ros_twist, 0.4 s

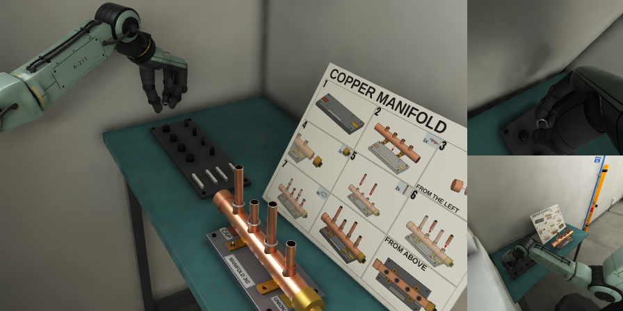R 596 -3 90, 0 0 -100, 100 -3 0, 15, tips 20 39 149, 31 73 150, 8 73 150, -13 50 74. Base. Camera -189 -780 641, 68 49 -54, 59 -81 0

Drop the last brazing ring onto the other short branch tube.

twist: {linear: {x: -0.075, y: -0.136, z: 0.126}, angular: {x: 0.00, y: 0.00, z: 0.00}}
gripper: {position: 0.000}
thumb: {thumb_x: 0.000, thumb_y: 0.000, thumb_z: 0.000}
index: {index_x: 0.000, index_y: 0.000, index_z: 0.000}
middle: {middle_x: 0.000, middle_y: 0.000, middle_z: 0.000}
ring: {ring_x: 0.000, ring_y: 0.000, ring_z: 0.000}
cmd_vel: {linear: {x: 0.000, y: 0.000}, angular: {z: 0.000}}
